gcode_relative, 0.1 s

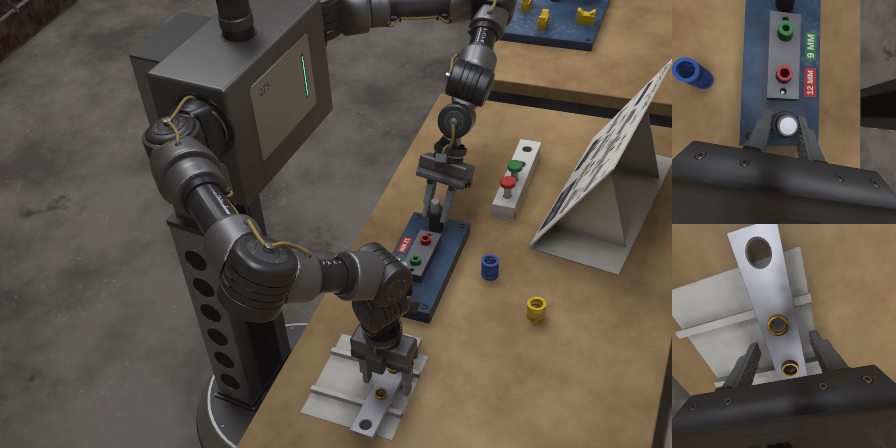R 476 -306 27, 0 0 -100, 100 4 0, 68. L 398 110 73, -5 -48 -88, -100 9 0, 32. Base. Camera 967 -1171 1304, -41 63 -66, 88 47 -10

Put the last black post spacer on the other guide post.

T2 G91 G1 X0.4 Y-0.1 Z-0.4 A0.0 B0.0 C0.0 S25.8
